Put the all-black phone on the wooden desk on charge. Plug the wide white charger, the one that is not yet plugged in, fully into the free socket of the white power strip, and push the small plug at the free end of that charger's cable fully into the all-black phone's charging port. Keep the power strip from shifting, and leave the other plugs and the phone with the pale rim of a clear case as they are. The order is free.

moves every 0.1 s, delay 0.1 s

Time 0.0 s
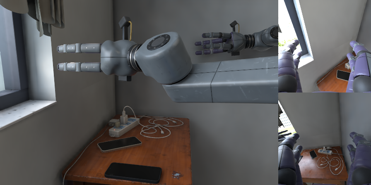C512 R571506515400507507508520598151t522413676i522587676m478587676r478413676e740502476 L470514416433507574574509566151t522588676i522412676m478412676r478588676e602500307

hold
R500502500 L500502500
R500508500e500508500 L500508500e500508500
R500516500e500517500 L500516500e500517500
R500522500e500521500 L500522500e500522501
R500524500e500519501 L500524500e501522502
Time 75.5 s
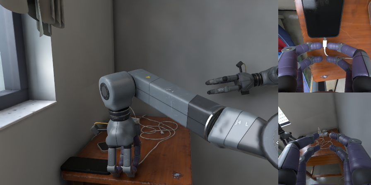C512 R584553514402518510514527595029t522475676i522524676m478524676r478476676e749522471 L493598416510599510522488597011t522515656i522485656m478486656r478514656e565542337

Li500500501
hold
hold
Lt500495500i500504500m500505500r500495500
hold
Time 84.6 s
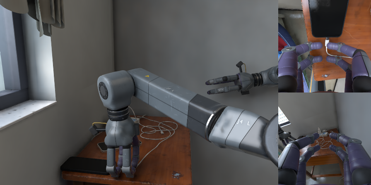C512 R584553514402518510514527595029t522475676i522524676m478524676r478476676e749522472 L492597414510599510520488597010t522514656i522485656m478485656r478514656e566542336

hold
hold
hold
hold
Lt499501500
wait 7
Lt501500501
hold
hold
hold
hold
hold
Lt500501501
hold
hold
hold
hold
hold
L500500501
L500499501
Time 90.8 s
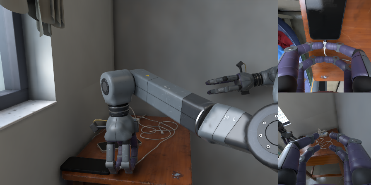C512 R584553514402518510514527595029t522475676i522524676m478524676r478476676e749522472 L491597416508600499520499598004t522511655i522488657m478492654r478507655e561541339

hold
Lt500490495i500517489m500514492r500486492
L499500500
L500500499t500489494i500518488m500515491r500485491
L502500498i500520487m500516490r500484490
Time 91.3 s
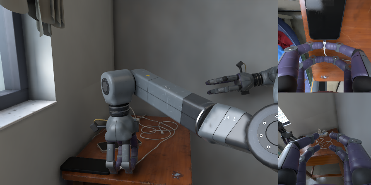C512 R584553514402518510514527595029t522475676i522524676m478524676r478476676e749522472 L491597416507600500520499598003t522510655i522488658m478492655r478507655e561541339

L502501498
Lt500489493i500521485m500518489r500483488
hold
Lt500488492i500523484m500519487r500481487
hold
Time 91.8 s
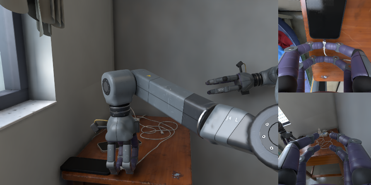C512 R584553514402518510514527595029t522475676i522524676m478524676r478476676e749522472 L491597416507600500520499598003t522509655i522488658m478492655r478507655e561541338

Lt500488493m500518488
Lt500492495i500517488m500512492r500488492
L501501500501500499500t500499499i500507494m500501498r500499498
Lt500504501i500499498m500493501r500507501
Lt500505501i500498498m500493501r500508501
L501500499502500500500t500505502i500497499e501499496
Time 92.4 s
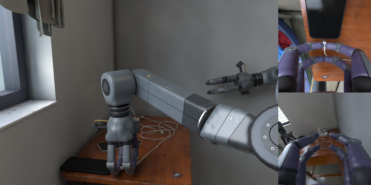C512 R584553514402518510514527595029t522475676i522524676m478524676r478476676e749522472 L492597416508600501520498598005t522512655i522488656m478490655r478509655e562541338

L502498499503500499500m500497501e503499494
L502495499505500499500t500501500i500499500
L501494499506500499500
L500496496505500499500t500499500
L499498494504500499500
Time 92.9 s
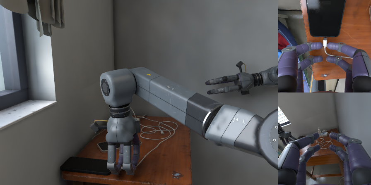C512 R584553514402518510514527595029t522475676i522524676m478524676r478476676e749522472 L492596415510599508520490597011t522515656i522485656m478486656r478515656e565541336

L499501495
L500503497501500500500
L501503500
L500502502
L500502503
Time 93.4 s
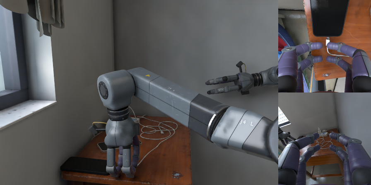C512 R584553514402518510514527595029t522475676i522524676m478524676r478476676e749522472 L492596414510599512520487597010t522514656i522485656m478486656r478515656e566542335

L501502502
hold
hold
L500500500
hold
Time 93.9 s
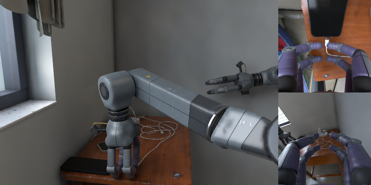C512 R584553514402518510514527595029t522475676i522524676m478524676r478476676e749522472 L492597414510599511520487597010t522514656i522485656m478486656r478515656e566542335

hold
Lt499501500
hold
hold
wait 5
Lt501500500
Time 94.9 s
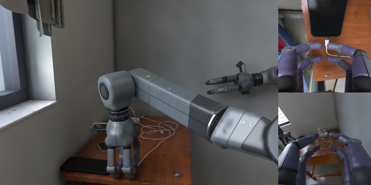C512 R584553514402518510514527595029t522475676i522524676m478524676r478476676e749522472 L492597414510599511520487597011t521515656i522485656m478486656r478515656e566542335

hold
Lt501499500
hold
hold
hold
hold
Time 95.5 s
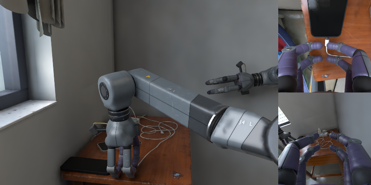C512 R584553514402518510514527595029t522475676i522524676m478524676r478476676e749522472 L492597414510599511520487597010t523514656i522485656m478486656r478515656e566542335

hold
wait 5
L500499501501500499500
L501499504502500499500
L501500506503500500500
L501502504503500500500
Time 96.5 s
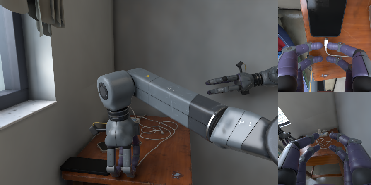C512 R584553514402518510514527595029t522475676i522524676m478524676r478476676e749522472 L493597416511598514520485597010t523514656i522485656m478486656r478515656e567542336

L500502500
L500502499
hold
hold
hold
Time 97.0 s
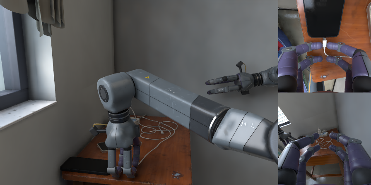C512 R584553514402518510514527595029t522475676i522524676m478524676r478476676e749522472 L493598416511598516520483596010t523514656i522485656m478486656r478515656e567542336

hold
Lt499498500i500502500m500502500r500497500
Lt499495500i500505500m500505500r500495500
Lr500495500
Lt500501500i500499500m500505500r500495500
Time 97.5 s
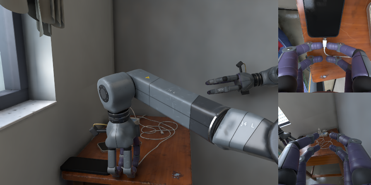C512 R584553514402518510514527595029t522475676i522524676m478524676r478476676e749522472 L493598416511598516520483596006t522512657i522487656m478489656r478511656e567542336

Li500499500m500505500r500495500
Lt500498498i500504498m500502499r500498499
Lt500496498i500506497m500503497r500497497
Li500506497
Lt500496498m500503498
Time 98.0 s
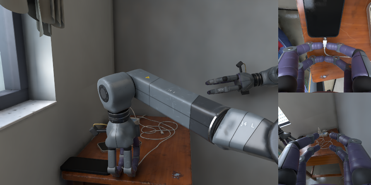C512 R584553514402518510514527595029t522475676i522524676m478524676r478476676e749522472 L493598416511598516520483596005t522512656i522488655m478492655r478508655e567542336

Li500506498m500503498r500497498
Lt500495498m500504498r500496498
Lt500495497i500507497
L500500500497500500500
L500501499494500501500
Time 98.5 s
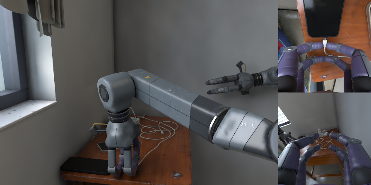C512 R584553514402518510514527595029t522475676i522524676m478524676r478476676e749522472 L493597416510599512520486597005t522512656i522488656m478492655r478508655e567542336

L499501499492501501500
L499500500491501501500
L499500500491500502500i500506497
L500501499492500502500
L500500499495500501500
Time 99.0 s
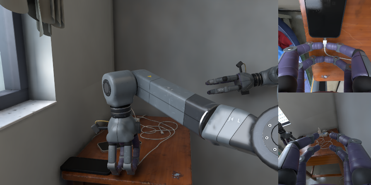C512 R584553514402518510514527595029t522475676i522524676m478524676r478476676e749522471 L492598415507600498521500598005t522512656i522488656m478492655r478508655e561541338

L500500500498500500500
hold
L500500500
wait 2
L500499500i500507496r500495497
L500498501499500500500t500494497i500509496m500506497r500494497
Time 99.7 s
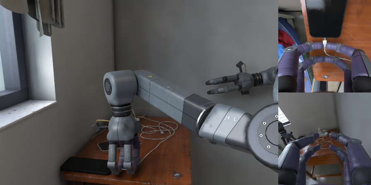C512 R584553514402518510514527595029t522475676i522524676m478524676r478476676e749522472 L492597415507600496521502598005t522512656i522488656m478492655r478508655e561541338

L499498501
L498499500
L497499500i500509495
L497500501
L497500501
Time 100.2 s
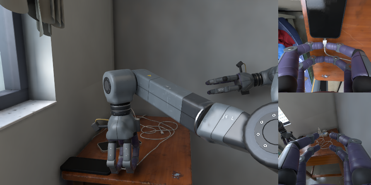C512 R584553514402518510514527595029t522475676i522524676m478524676r478476676e749522472 L492597415507600495521503598005t522511656i522488657m478492655r478507655e560541339

L497500501
hold
L498500500
hold
hold
Lt501491493i500514491m500511493r500489493
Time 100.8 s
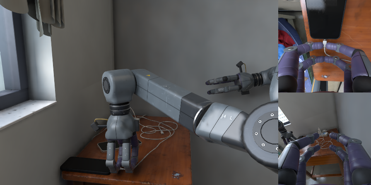C512 R584553514402518510514527595029t522475676i522524676m478524676r478476676e749522472 L491597416507600495521503598004t522511656i522488657m478492655r478507655e559541339

L497500500t501487491i500520487m500516489r500484489
Lm500517489r500483489
L496500500t500486491i500521486m500518489
hold
L496500500r500482488
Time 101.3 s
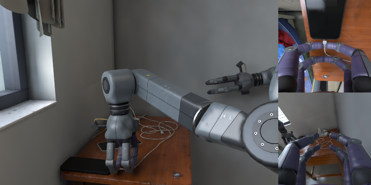C512 R584553514402518510514527595029t522475676i522524676m478524676r478476676e749522472 L491597416507600495521503598004t523511656i522488657m478493655r478507655e559541340

L495500500
L495500500
hold
hold
hold
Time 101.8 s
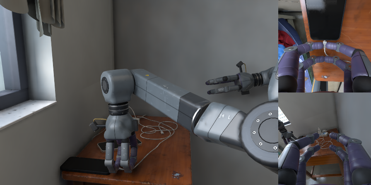C512 R584553514402518510514527595029t522475676i522524676m478524676r478476676e749522472 L490597416507600495521503598004t523511657i522488656m478493655r478507655e558541340

Lt499489492i500516490m500514491r500486491
L498500500t500496497i500506497m500505497r500495497
L499500500t500501500i500499500m500499500r500501500
L501500500t500502500i500498500m500498500r500502500
Lt500504500i500496500m500497500r500503500
Lt500507500i500493500m500492500r500508500
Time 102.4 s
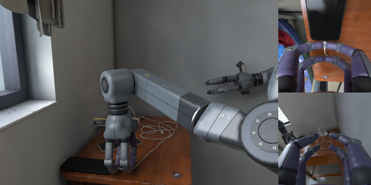C512 R584553514402518510514527595029t522475676i522524676m478524676r478476676e749522472 L490597416507600495521503598006t522513656i522487656m478491655r478509655e559541340

L502501500i500495500m500492501r500508501
L504501499501500500500t500503500m500493501e502499495
L508502498e505499493
R500499500 L510502498501499500500
L509501499502499500500r500501500
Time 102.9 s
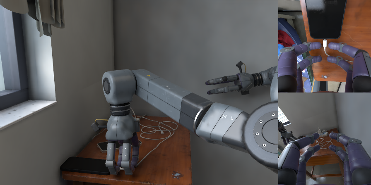C512 R584553514402518510514527595029t522475676i522524676m478524676r478476676e749522472 L493598415507600496521502598018t522519656i522482657m478483656r478517656e561541338

L507502499i500500499
hold
L501500500
hold
hold
Lt500495499i500504500m500504500r500496500
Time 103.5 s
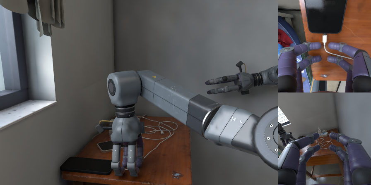C512 R584552514402518510514527595029t522475676i522524676m478524676r478476676e749522472 L495598415507600498520501598018t522519656i522482656m478482656r478518656e563541337

L501500500t500494499i500505500m500505500r500495500
L501500500501500499500m500505500r500495500
L501500499t500497500i500505500m500505500r500495500
Lt500497500i500505500m500505500r500495500
Lt500497500i500505500m500505500r500495500
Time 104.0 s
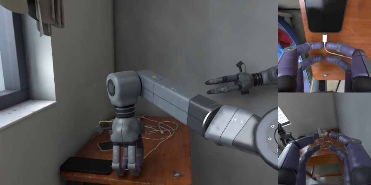C512 R584552514402518510514527595029t522475676i522524676m478524676r478476676e749522472 L495598415508600499520500598004t522512656i522488656m478489656r478511656e563541337

Lt500496500i500505500m500505500r500495500
Lt500496500i500504500r500496500
Lt500496500i500505500m500505499r500494499
L499500500t500496500i500505500m500506499r500494499
L498500501t500495499i500506499r500494499
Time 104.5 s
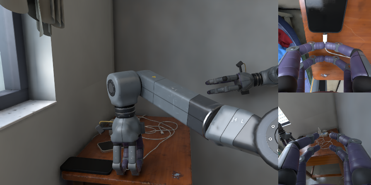C512 R584552514402518510514527595029t522475676i522524676m478524676r478476676e749522472 L495598415508600499520500598000t522508657i522492657m478492658r478507658e563541337

L496501501t500496497i500506496m500507496r500494496
L494501501t500490493i500515490m500515490r500485490
L492501501t500486489i500522484m500522483r500478483
L490500502t500484489i500523484m500523483r500477483
L489500502t500485489
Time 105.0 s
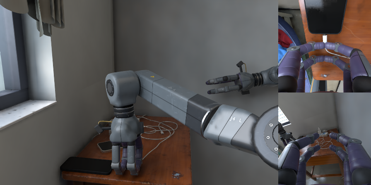C512 R584552514402518510514527595029t522475676i522524676m478524676r478476676e749522472 L494598415508600499520500598000t522507657i522493657m478493656r478506656e562541338

L488500502
L487501502
L487500502
L486500502
hold
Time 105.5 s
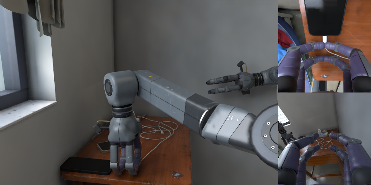C512 R585552513402518510514527595029t522475676i522524676m478524676r478476676e749522472 L493598416508600498521500598000t522507657i522493657m478493656r478506656e561541338

hold
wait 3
L488500502
L490500501
L495500500
L500500499
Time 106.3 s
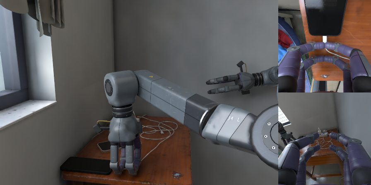C512 R584552514402518510514527595029t522475676i522524676m478524676r478476676e749522472 L494598416508600499520500598000t522507657i522493657m478493656r478506656e562541338

L508500497
L515500495
L519500493e511498488
R501500500 L520500493500501500500t500488491i500518488m500518488r500482488
L520500493t500489492i500517489m500517489r500483490
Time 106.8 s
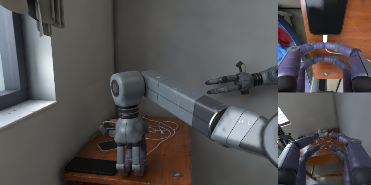C512 R584552514402518510514527595029t522475676i522524676m478524676r478476676e749522472 L500598413508600499520500598000t522507657i522493657m478493656r478506656e568541333

L520500492
R500500500 L520500492
L520501493499501499500
L520500493
L520500492
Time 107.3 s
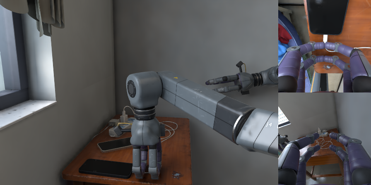C512 R584552514402518510514527595029t522475676i522524676m478524676r478476676e749522472 L511598409508600498522500598000t522508657i522493657m478493657r478506656e576540327

L520501493
L520501494500501500500
L520500494e513494488
L520500494t500488491i500518488m500518488r500482488e513494489
L518501496e512495491
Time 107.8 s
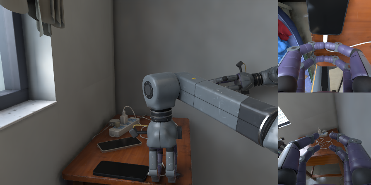C512 R584553514402518510514527595029t522475676i522524676m478524676r478476676e749522472 L522598405507600498523500597000t522508657i522493657m478493657r478506656e585537321

L515500497
L511500497
L508501498
hold
L501500500
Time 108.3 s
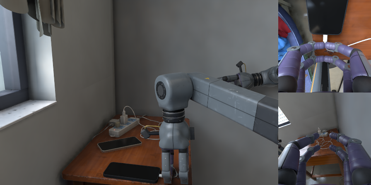C512 R584553514402518510514527595029t522475676i522524676m478524676r478476676e749522472 L529598403508600498523500597000t522507657i522493657m478493657r478506656e588536318

Lt500487491i500519487m500519487r500481488
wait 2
Lt500489492i500517489m500517489r500484489
Lt500498496i500505494m500505494r500495495
Lt500508499i500492498m500492498r500508499
Lt500512499i500487499m500487499r500513499
Lt500512501i500486501r500512501
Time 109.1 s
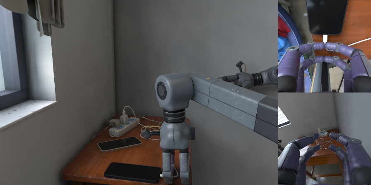C512 R584553514402518510514527595029t522475676i522524676m478524676r478476676e749522472 L529598403508600498523500597007t522514656i522488655m478488655r478512655e588536318

Lt500506500i500492501
hold
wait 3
L500499500
hold
L499495500
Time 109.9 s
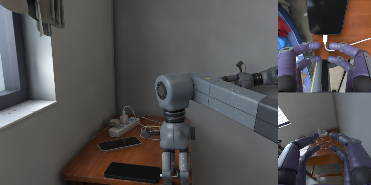C512 R584553514402518510514527595029t522475676i522524676m478524676r478476676e749522472 L529598403508600498523500597021t522520656i522480656m478480656r478519656e588536318

L498489501
L495484505501501503500
L489481510503504507500
L484480514504506511500
L480480517504506513500e488495495
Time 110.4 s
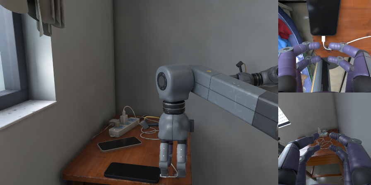C512 R584553514402518510514527595029t522475676i522524676m478524676r478476676e749522472 L525590407500600501526499596021t522520656i522480656m478480656r478519656e586536318

L479480518505507514500e487494494
L479480519505507515500e489495495
L481482516504506514500
L485486513504505511500
L491492508503503506500
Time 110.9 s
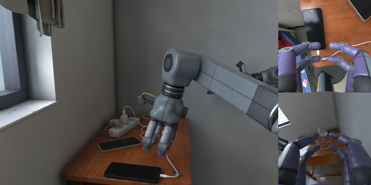C512 R584553514402518510514527595029t522475676i522524676m478524676r478476676e749522472 L512579417474596511539500592021t522520656i522480656m478480656r478519656e580533316

L497497503501502503500
hold
hold
hold
Lt500502503i500498503m500498503r500503503
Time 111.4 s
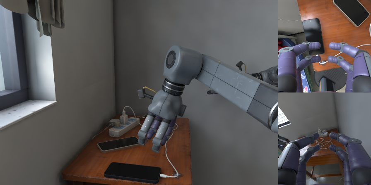C512 R584553514402518510514527595029t522475676i522524676m478524676r478476676e749522472 L512578418472595513541500591021t522520656i522480656m478480656r478519656e580533316

Lt500516514i500484514m500484514r500517514
Lt500535520i500459521m500459521r500541521
Lt500553517i500445517m500445517r500555517
Lt500545507i500451506m500450506r500549506
Lt500528500i500471499r500529499
Lt500515498i500487498m500486498r500514498
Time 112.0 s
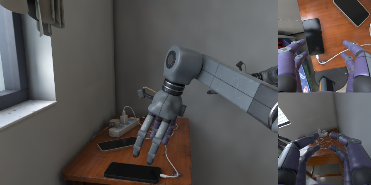C512 R584553514402518510514527595029t522475676i522524676m478524676r478476676e749522472 L512578418472595513541500591137t523577678i522421678m478420677r478579678e580533316

Li500495499m500495499
hold
hold
L498498504501501500500t500486500i500508500m500509500r500491500
L496496510501504500500t500487500i500512500m500512500r500488500
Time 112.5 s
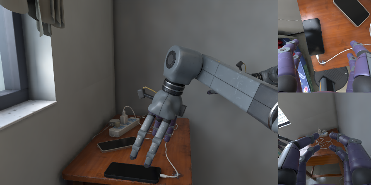C512 R584553514402518510514527595029t522475676i522524676m478524676r478476676e749522472 L511578418472595513541500591151t523587676i522413676m478413676r478588676e580533316

L494494518501507501500t500490499i500511499m500511499r500490499
L492492526501510501500t500495499i500510499m500511499r500490499e474502511
L490489533501513501500t500495500i500511500m500511500r500490500e468502515
L488487537502515501500t500495500i500512500m500513500r500488500e467502518
L488487538503515501500t500494500i500513500m500513500r500488500e468501520
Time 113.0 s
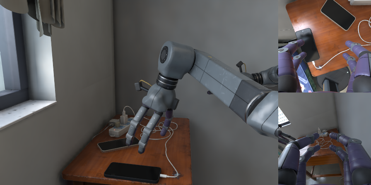C512 R584552514402518510514527595029t522475676i522524676m478524676r478476676e749522471 L507573432473594519557499582120t523571676i522432676m478432676r478569676e565535324

L488487538502515501500t500493500i500512500m500512500r500489500e469500521
L488486539502515501500t500492500i500512500m500513500r500488500e470499523
L488486539503516502500t500492500i500512500m500513500r500488500e472497523
L488487539503516502500t500492500i500512500m500512500r500488500e473497523
L488487538503515501500t500491500i500512500m500512500r500488500e475496525
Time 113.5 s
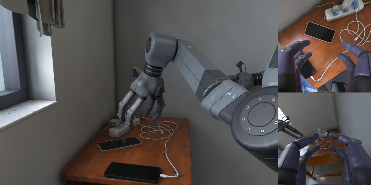C512 R584553514402518510515527595029t522475676i522524676m478524676r478476676e749522471 L501566454478593530578499562090t522559676i522450676m478452676r478551676e548533337

L488486538503515501500t500490500i500512500m500512500r500488500
L488486539503516501500t500491500i500512500m500512500r500488500
L488487539503516501500t500488500i500512500m500512500r500488500
L488488539502515501500t500488500i500512500m500512500r500488500
L489490539501515502500t500488500i500512500m500512500r500487500
